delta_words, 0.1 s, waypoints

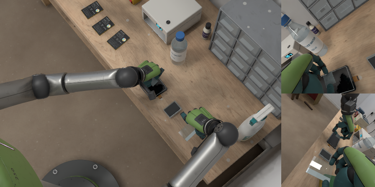R 120 1199 310, 0 100 1, -64 0 77, 24, tips 16 20 107, 17 73 107, 6 44 64, -10 42 57, -22 41 52. L -22 1253 516, 0 100 0, -71 0 -71, 15, tips 18 -25 107, 18 -66 109, 6 -45 65, -10 -42 57, -22 -41 52. Camera 2104, -5 94 35, 100 6 0

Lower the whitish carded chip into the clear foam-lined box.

R right 0 tipaway 0 close 14t499504498i501496499m500500500r500500500l500500500 L right 46 up 1 near 63 cw 2 close 15t500497498i501504497m500500500r500500500l500500500
